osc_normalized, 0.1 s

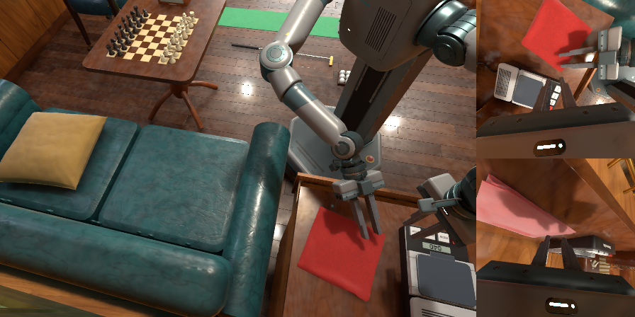R 492 488 821, 19 82 -54, -97 23 0, 29. L 464 533 949, 0 0 -100, -26 -97 0, 22. Camera 885 471 1604, -22 -44 -87, -85 52 -5

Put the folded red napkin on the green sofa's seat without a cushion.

[-0.006, -0.003, -0.013, 0.000, 0.000, 0.000, 0.55, 0.000, 0.000, 0.000, 0.000, 0.000, 0.000, 0.66]
